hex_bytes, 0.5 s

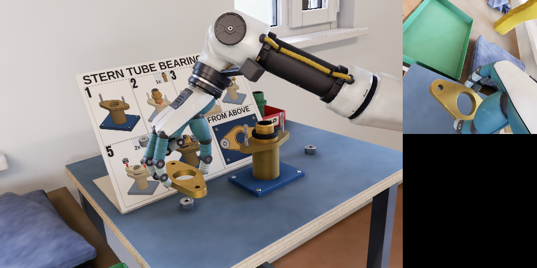R -52 261 533, -1 100 0, -92 0 -40, 52, tips 15 12 125, 24 79 125, 6 79 125, -10 42 56, -22 42 51. Base. Camera 383, -3 34 94, 100 9 0

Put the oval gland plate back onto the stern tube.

65758D605808805A4E9C2800800800800800800800800800800800800800800800800800800
